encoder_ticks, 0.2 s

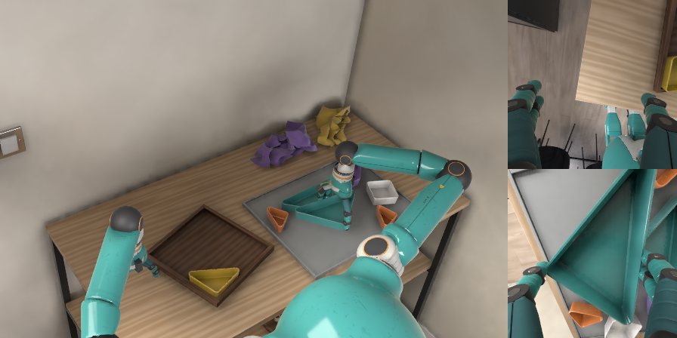R joints 100 121 -67 125 110 -84 47, 364 -415 107, 0 0 -100, 95 -30 0, 115, tips 0 -67 146, 12 66 147, -12 66 147. L joints 126 86 -70 106 -68 104 -38, 468 274 210, 0 0 -100, 0 -100 0, 126, tips 0 75 145, 12 -74 147, -12 -74 147. Torso joints 356. Base. Camera -380 828 1469, 50 -57 -65, -71 -70 7
3184,3427,1285,3474,3299,1091,2587,115,0,-67,146,12,66,147,-12,66,147,3484,3028,1256,3258,1274,3234,1621,126,0,75,145,12,-74,147,-12,-74,147,356,0,0,2048

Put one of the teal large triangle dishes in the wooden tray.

3185,3345,1324,3464,3287,1063,2739,101,0,-33,149,12,38,150,-12,39,150,3484,3029,1256,3258,1274,3234,1620,126,0,75,145,12,-74,147,-12,-74,147,356,0,0,2048
